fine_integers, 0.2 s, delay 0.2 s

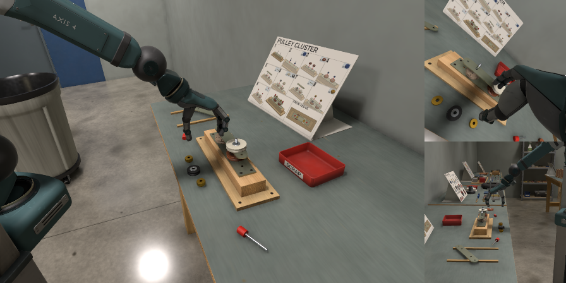R 309 -424 143, 0 0 -100, 48 -88 0, 71, tips 15 3 124, 21 90 125, 4 90 125. Base. Camera -323 -593 505, 84 20 -51, 19 -98 -7
30901,-42438,14346,30428,7706,53,7147,1507,349,12423,2143,8977,12529,382,9016,12514,0,0,0

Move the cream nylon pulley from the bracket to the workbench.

31741,-48623,16416,30590,7141,31,7186,1521,321,12421,2139,8996,12528,387,9034,12516,1,-1,2
